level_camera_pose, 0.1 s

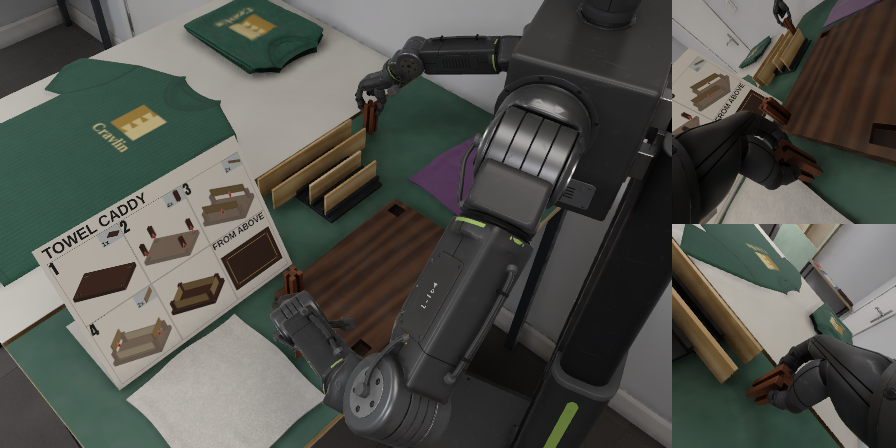R 90 1021 1307, 1 100 0, -85 1 53, 22, tips 13 21 104, 20 56 106, 5 56 105, -8 34 52, -17 34 47. L -59 1023 671, 0 100 0, 21 0 -98, 22, tips 13 -22 104, 19 -57 105, 6 -56 105, -8 -34 52, -18 -33 47. Base. Camera 1106, 0 74 67, 100 0 0
R522755577501600500415501553022t500500500i500500500m500500500r500500500l500500500 L485756418500600500521500402022t500500500i500500500m500500500r500500500l500500500 B500500500

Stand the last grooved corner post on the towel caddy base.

R523744575500600500417500555007t501513497i499493498m500494498r500500498l500499499 L489749418500600500537500407008t501488497i499506498m500506498r500500499l501500499
